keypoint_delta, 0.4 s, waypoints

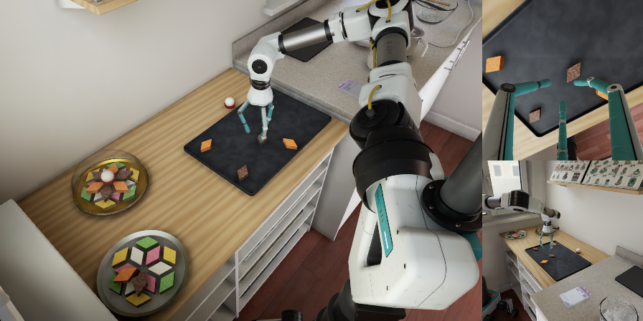R 63 836 893, 0 100 0, 97 0 -24, 56, tips 0 -34 200, 30 17 199, -29 17 200. Base. Camera 915, 0 74 67, 100 0 0

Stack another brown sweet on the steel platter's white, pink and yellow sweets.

R521545534497501503505501500t500500500i500500500m500500500 B500500500
